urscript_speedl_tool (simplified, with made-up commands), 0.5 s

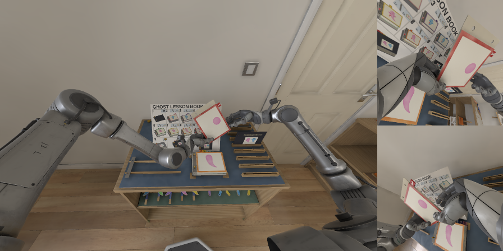R 204 408 474, -89 36 -28, -18 28 94, 23, tips 15 31 134, 24 71 135, 6 71 136, -12 71 131. L 110 474 431, 98 5 18, 18 -40 -90, 0, tips 17 -42 134, 25 -59 135, 7 -57 135, -11 -46 60. Base. Head -12 41. Camera 1465, 0 67 75, 100 0 0

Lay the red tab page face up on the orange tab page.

right: speedl(in_tool([-0.012, 0.003, -0.103, -0.04, -0.14, 0.00]), a=5)
right: rq_move(197)
right: set_thumb([0.000, 0.000, 0.000])
right: set_index([0.000, 0.000, 0.000])
right: set_middle([0.000, 0.000, 0.000])
right: set_ring([0.000, 0.000, 0.000])
left: speedl(in_tool([-0.016, 0.021, 0.011, 0.10, 0.21, -0.29]), a=5)
left: rq_move(255)
left: set_thumb([-0.001, -0.002, -0.002])
left: set_index([0.000, 0.000, 0.000])
left: set_middle([0.000, 0.000, 0.000])
left: set_ring([0.000, 0.000, 0.000])
set_base([0.000, 0.000, 0.000])
set_head([0.00, 0.00])
